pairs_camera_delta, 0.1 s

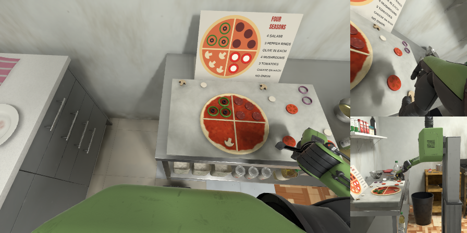R 448 110 622, 22 45 86, 62 -75 23, 28, tips 16 17 107, 16 76 107, 7 43 74, -10 40 66. Camera 1614, 0 -47 -88

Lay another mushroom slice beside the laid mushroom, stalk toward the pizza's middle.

position x=+27 y=+6 z=+4 rotation rx=-1.0 ry=+1.1 rz=-2.3 grip=-1 thumb thumb_x=+0 thumb_y=+0 thumb_z=+0 index index_x=+0 index_y=+0 index_z=+0 middle middle_x=+0 middle_y=+0 middle_z=+0 ring ring_x=+0 ring_y=+0 ring_z=+0
